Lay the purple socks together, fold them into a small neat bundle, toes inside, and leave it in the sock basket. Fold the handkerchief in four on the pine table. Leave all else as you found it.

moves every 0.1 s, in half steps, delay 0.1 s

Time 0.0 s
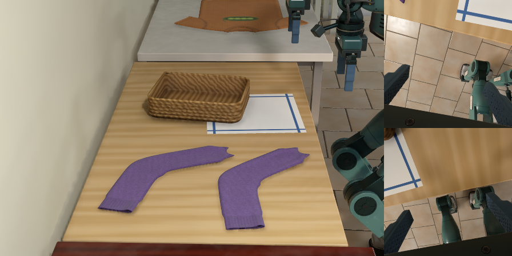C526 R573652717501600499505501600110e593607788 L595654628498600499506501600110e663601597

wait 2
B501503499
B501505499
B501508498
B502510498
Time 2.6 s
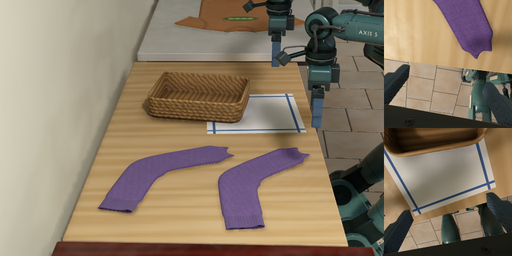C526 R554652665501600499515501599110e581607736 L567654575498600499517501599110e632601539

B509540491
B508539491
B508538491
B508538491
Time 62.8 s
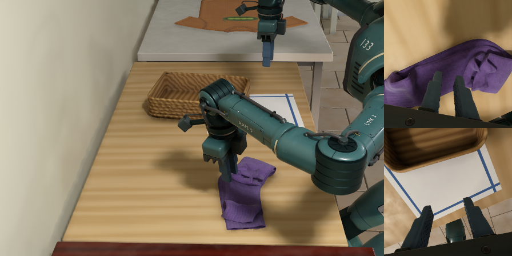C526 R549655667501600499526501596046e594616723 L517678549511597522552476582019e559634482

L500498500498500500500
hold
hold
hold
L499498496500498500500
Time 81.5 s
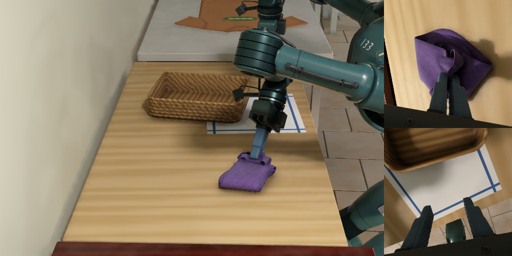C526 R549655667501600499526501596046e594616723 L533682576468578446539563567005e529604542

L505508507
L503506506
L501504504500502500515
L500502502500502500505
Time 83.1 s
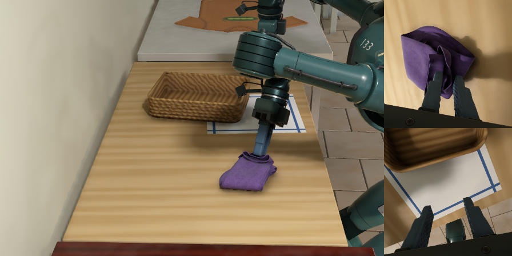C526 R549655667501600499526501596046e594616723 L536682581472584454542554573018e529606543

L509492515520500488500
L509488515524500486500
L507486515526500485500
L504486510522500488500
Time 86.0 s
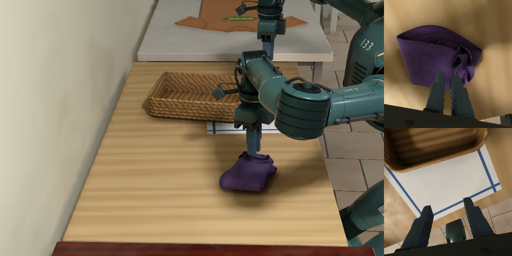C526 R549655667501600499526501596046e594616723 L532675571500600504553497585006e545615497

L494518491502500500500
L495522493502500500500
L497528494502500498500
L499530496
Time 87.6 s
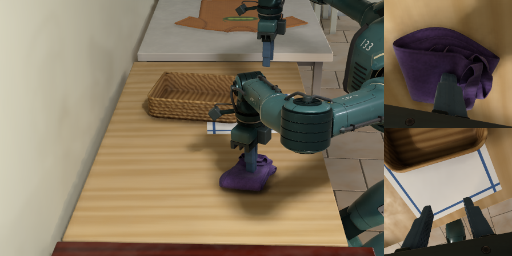C526 R549655667501600499526501596046e594616723 L530686568502600506553494585000e546621494

hold
hold
L500502500500500500497
hold
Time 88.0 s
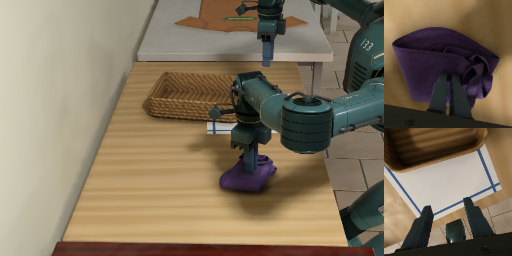C526 R549655667501600499526501596046e594616723 L530686568502600506553494585006e546621494

L500502500
L500502500500500500508
hold
L500502500
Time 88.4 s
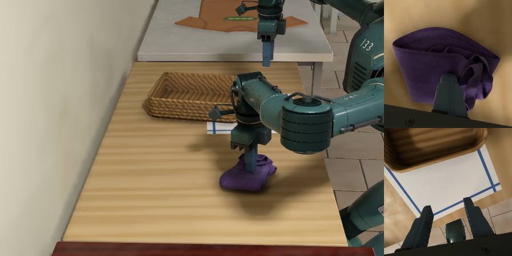C526 R549655667501600499526501596046e594616723 L530686568502600506553494585003e546621494

L500502500
L500502502500500500504
L503502504
L503502504500500500505
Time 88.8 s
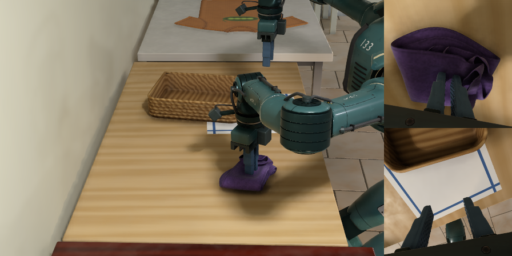C526 R549655667501600499526501596046e594616723 L530686569502600506553494585010e546621494

L503502504
L503500506500500500505
L503500506
L503502506500500500505
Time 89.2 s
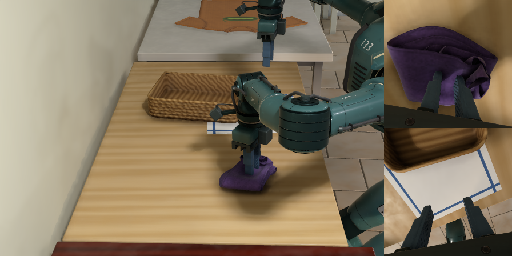C526 R549655667501600499526501596046e594616723 L531686570502600506553494585019e545621495

L503502506
L503500504500500500505
L503500504
L503500506500500500505
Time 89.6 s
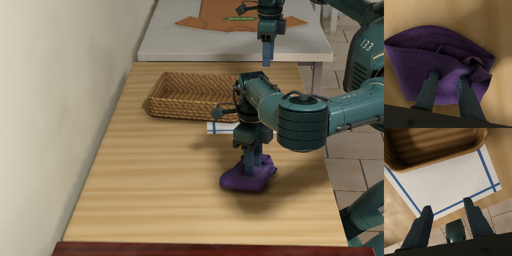C526 R549655667501600499526501596046e594616723 L532686571502600506553494585029e545621495

L503502506
L503502506500500500505
hold
L503500504500500500505
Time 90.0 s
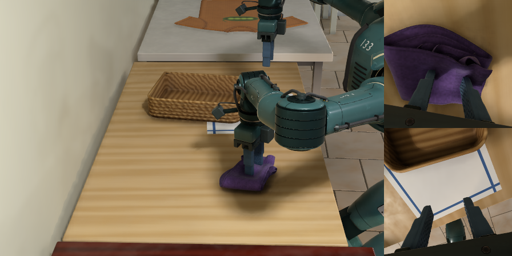C526 R549655667501600499526501596046e594616723 L532686572501600506553494585039e544621496

L503500506
L503502506500500500505
L503502506
L503500506500500500504
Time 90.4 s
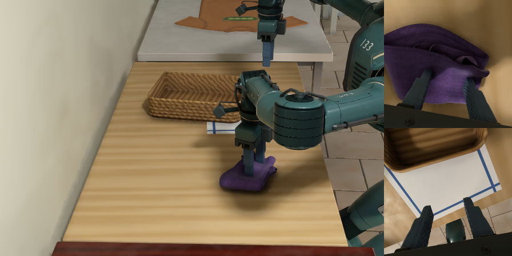C526 R549655667501600499526501596046e594616723 L533687573501600506553494585048e543620497

L503500506
L503502504500500500505
L503502504
L503500506500500500505
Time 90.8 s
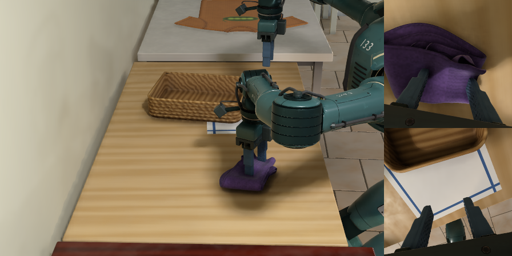C526 R549655667501600499526501596046e594616723 L533687574501600506553495585057e542620498

L503500506
L503502504
hold
hold
L500498500
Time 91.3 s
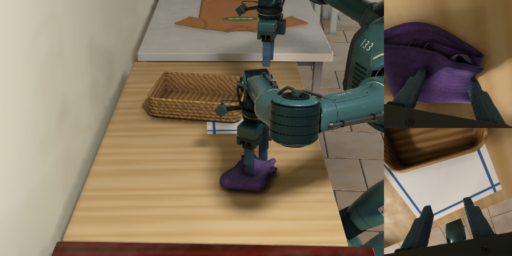C526 R549655667501600499526501596046e594616723 L534687575501600506553495585062e542620499

L500494500498502500497
L500492498496504503496
L498490498495504505500
L498490498495504505500
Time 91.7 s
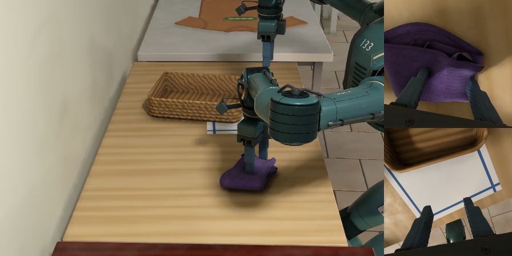C526 R549655667501600499526501596046e594616723 L534685574500600504554497584058e542620500

L498494498492502503496
L500500498492502503500
L500504500493500505500
L500506500495500505500
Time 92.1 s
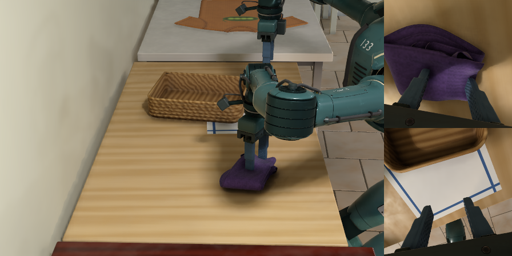C526 R549655667501600499526501596046e594616723 L534684574497600498556503583054e540618502

L500508500496500503500
L500510500496500501500
L500512500
L500510498
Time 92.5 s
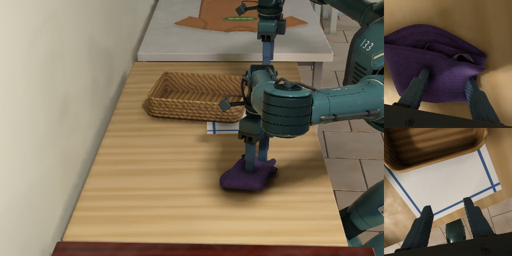C526 R549655667501600499526501596046e594616723 L534686574495600495556507583054e539618504

L500506498
hold
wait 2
L500504500
hold
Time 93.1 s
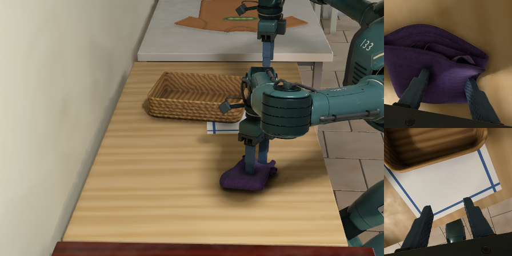C526 R549655667501600499526501596046e594616723 L534687574495600495556507583054e539619504

L500504500
L500504500
L500506500
hold
hold
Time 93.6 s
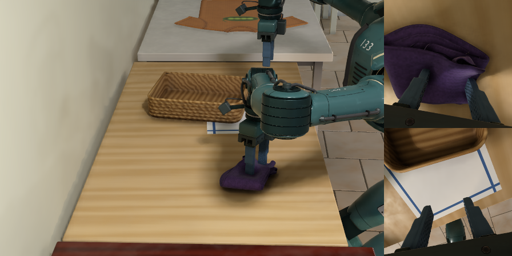C526 R549655667501600499526501596046e594616723 L534688574495600495556507583054e538619504

L500504500
L500506500
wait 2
L500506498500500500496
hold
L497504496
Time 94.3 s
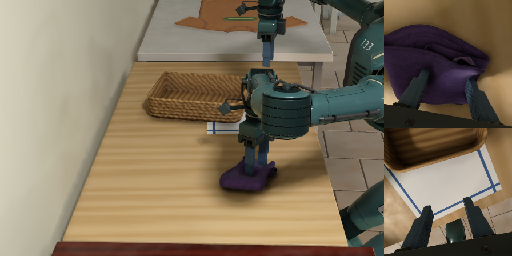C526 R549655667501600499526501596046e594616723 L534688574494600495556507583051e538619504

L497506496500500500496
L497506496
L497506496500500500496
L497506494
